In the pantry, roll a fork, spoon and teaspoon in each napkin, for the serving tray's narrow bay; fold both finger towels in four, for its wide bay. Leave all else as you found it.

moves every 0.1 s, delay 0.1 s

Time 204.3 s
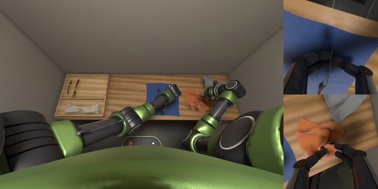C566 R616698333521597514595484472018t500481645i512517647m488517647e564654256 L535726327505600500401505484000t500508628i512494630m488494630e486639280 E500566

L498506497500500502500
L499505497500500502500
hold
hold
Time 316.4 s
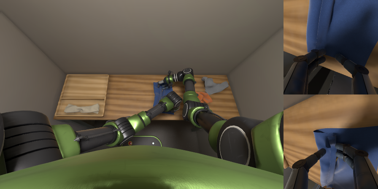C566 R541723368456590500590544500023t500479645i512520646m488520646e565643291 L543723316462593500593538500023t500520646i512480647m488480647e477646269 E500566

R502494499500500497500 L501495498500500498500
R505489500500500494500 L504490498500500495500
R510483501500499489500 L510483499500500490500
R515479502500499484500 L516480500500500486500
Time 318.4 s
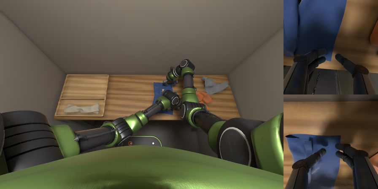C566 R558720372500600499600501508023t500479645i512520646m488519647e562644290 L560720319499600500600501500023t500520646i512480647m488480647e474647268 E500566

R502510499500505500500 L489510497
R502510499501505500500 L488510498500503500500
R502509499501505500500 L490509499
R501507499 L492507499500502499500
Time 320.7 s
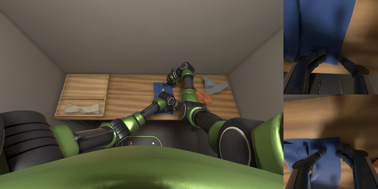C566 R559725372500600500600500500023t500479645i512520646m488519646e563643291 L555726319500600500600500495023t500520645i512480647m488480647e472649268 E500566

hold
Rm500501500
hold
Rt500500501
Rt500503500i500496500m500497500 Lt500497500i500505500m500504500
Rt500504500i500495500m500496500 Lt500496500m500505500
Rt500505500 Li500505500
R499502498t500504500i500496500m500496500 Lt500496500i500505500m500505500
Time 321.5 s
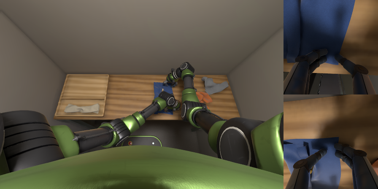C566 R559725372499600500600501500017t500482645i512516646m488517646e563643292 L555726319500600500600500495017t500518645i512484647m488484646e472648268 E500566

Rt500504500i500496500m500496500 Lt500496500i500505500m500505500
Rt500504500i500496500m500496500 Li500505500
Rt500504500i500496500m500496500 Lt500497501i500505500m500505500
Rt500504501i500496501m500496501 Lt500497501i500505500m500504500
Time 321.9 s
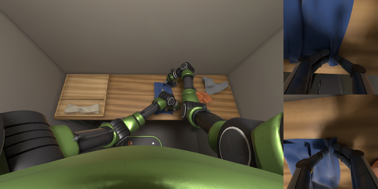C566 R559725372499600500600501500008t500487645i512511646m488512646e563644291 L555726319499600500600501495007t500513645i512489647m488489646e472648268 E500566

Rt500504501i500496501m500496501 Lt500496500i500505500m500504500
Rt500504500i500496500m500496500 Lt500496500i500505500m500505500
Rt500505500i500495500m500495500 Lt500496500i500505500m500505500
Rt500505500i500495500m500495500 Lt500496500i500505500m500505500
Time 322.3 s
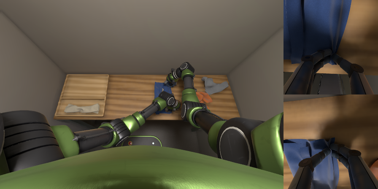C566 R559725372499600500600501500000t500491645i512507647m488508647e563644291 L555726319500600500600500495000t500509645i512494647m488494646e472648268 E500566

Rt500505500i500495500m500495500 Lt500496500i500505500m500505500
Rt500500499i500494500m500494500 Lt500498499i500503499m500502499
Rt500503499i500497499m500497499 Lt500494497i500506497m500505497
Rt500508497i500494497m500494497 Lt500490496i500508496m500507497
Rt500512495i500493496m500493496
hold
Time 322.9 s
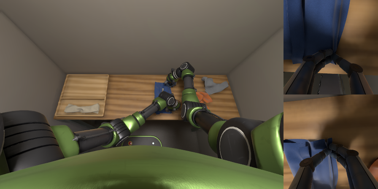C566 R559725372499600500600501500000t500492646i512505647m488505647e563644291 L555725319500600500600500495000t500509645i512496647m488497646e472648268 E500566

Ri500492496 Lt500490496i500508497m500507497
R499501499t500515493i500488495m500489495 L498502499t500486493i500512495m500511495
R499498499t500518491i500486494m500487494 L497499499t500483492i500514494m500513494
R497493499 L496494499
R496488499 L495488498i500514493
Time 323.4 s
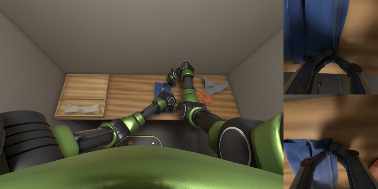C566 R559725372499600500600501500000t500494645i512505647m488504647e563644291 L555725319499600500600501495000t500508645i512497647m488497647e472648268 E500566

R495484500i500486493 L494483498
R495483499 L494481498500500499500
R495484499 L494483498
R496487499 L495486499
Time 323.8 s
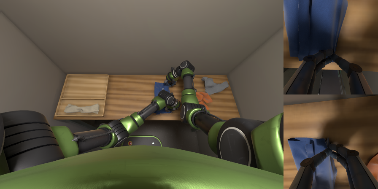C566 R558721372499600500600501500000t500494645i512504647m488504647e562644289 L553721318500600500600500495000t500508645i512497647m488497647e469649266 E500566

L497491499499500500500
R498495500
hold
L499499499
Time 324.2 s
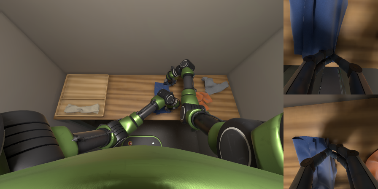C566 R557718372499600500600501500000t500494645i512504647m488504647e562645288 L553718319500600499600500495000t500508645i512497647m488497647e468650266 E500566

hold
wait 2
R497497499500500499500 L496497499
R494494500 L494493499500501499500
R490490500500501498500 L489489499
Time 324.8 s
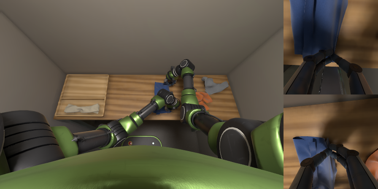C566 R557718372500600499600500500000t500494645i512504647m488504647e562645288 L552718318500600499600500495000t500508645i512497647m488497647e468650266 E500566

R486486499501502498500 L485485499500501498500
R483484499501502498500 L482484499500501498500
R480483499501503497500 L480484499500501497500
R480484499500503497500 L480484500500501497500
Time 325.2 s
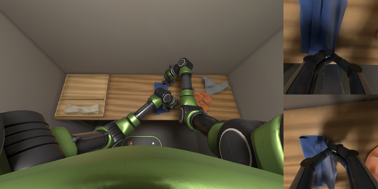C566 R553714372501600500600499498000t500494645i512504647m488504647e560646287 L548713318502600499600498494000t500508645i512497647m488497647e465651263 E500566

R479486500500503497500 L479485500500501497500
R479487500500503497500 L479486500500501497500
R478488500500503497500 L477488499500501497500
R478489499500503496500 L477488499500501496500
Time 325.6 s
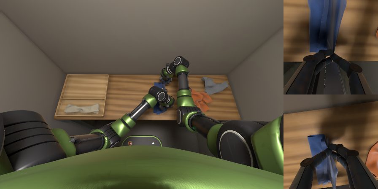C566 R547710372505600500600495495000t500494645i512504647m488504647e558646285 L542709319506600499600494493000t500508645i512497647m488497647e460652261 E500566

R477490498500502496500 L476490499500501496500
R480491499501502496500 L480491499
R484493499501502497500 L483494499500501498500
R490495499 L490496499
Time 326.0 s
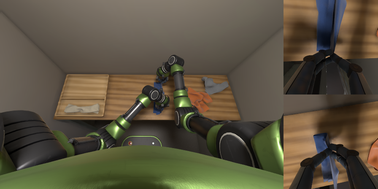C566 R540707372509600500599491493000t500494645i512504647m488504647e555647285 L535706319509600499599491492000t500508645i512497647m488497647e455653257 E500566

hold
hold
hold
hold
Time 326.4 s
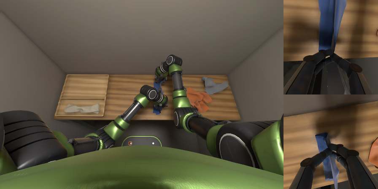C566 R539706372510599500599490491000t500494645i512504647m488504647e554647284 L534705319510599499599490491000t500508645i512497647m488497647e453654256 E500566

hold
R498499499500500499500 L497498499501500499500
R496498499 L495496499501500498500
R494496499500500497500 L492494499500500497500
R492494499500500497500 L491492499500500496500
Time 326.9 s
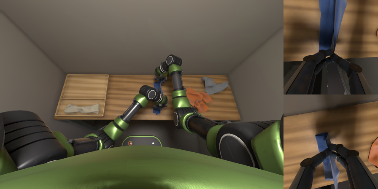C566 R538706372511599500599489491000t500494645i512504647m488504647e554647284 L533705319511599500599489491000t500508645i512497647m488497647e453654255 E500566

R491493499500500496500 L489492498500500496500
R491493499500500496500 L489491498500500496500
R492493499500500496500 L490492498
R493494499500500497500 L492493498500500497500
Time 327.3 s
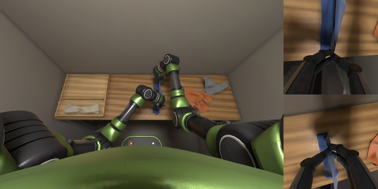C566 R536704372515599500599485492000t500494645i512504647m488504647e553647284 L530702319515599499598485491000t500508645i512497647m488497647e450654253 E500566

R496496499
L497498499
hold
hold
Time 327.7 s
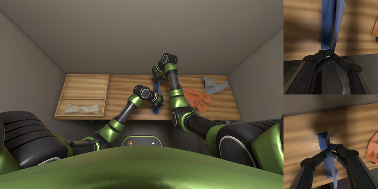C566 R535703372517599500598483492000t500494645i512504647m488504647e552647285 L528701319517598499598483491000t500508645i512497647m488497647e449654252 E500566

hold
hold
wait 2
L500499499
hold
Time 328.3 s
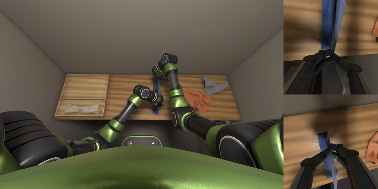C566 R534703372517599500598483492000t500494645i512504647m488504647e552647285 L528701319517598499598483491000t500508645i512497647m488497647e449654252 E500566

hold
R497500499500500499500 L496501499500500499500
R493502499500500497500 L492503499500500497500
R487504500500499495500 L485505499500499495500
R481505500500499494500 L481507499500499493500
R478506499500499493500 L477508499500499492500
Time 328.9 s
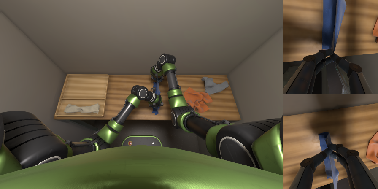C566 R532704372520598500598480492000t500494645i512504647m488504647e551646285 L526702319520598499598480492000t500508645i512497647m488497647e448654250 E500566

R477507499500499492500 L477509499500499492500
R478509499500499492500 L478511498500499492500
R479511500500499491500 L480513498500499492500
R481513500500499491500 L482516498500499491500
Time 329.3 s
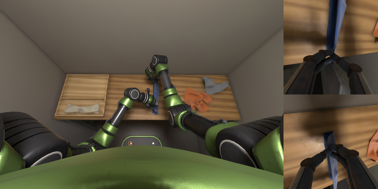C566 R526706372528596500596472493000t500494645i512504647m488504647e547645287 L519705319529596500595471493000t500508645i512497647m488497647e445654245 E500566

R482515500500499491500 L484518499500499491500
R484517500500499491500 L485520499500499491500
R485518499500499491500 L486521499500499491500
R488519499500499491500 L488522499500499491500
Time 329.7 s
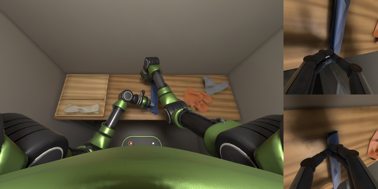C566 R520711372538593499592462494000t500494645i512504647m488504647e543643290 L514711319538592500592462494000t500508645i512497647m488497647e443654241 E500566

R490520499500499491500 L490523499499499491500
R493521499500499491500 L493523499499499491500
R495520500501499491500 L495523499500499491500
R497518499501500492500 L498520499500500493500
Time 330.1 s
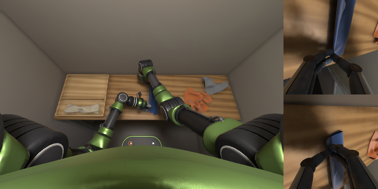C566 R518718372547588499588453495000t500494645i512504647m488504647e538640294 L512718319548588499588453495000t500508645i512497647m488497647e444654241 E500566

R499514499501500494500 L499517499501500494500
R500509498 L500510499
hold
hold
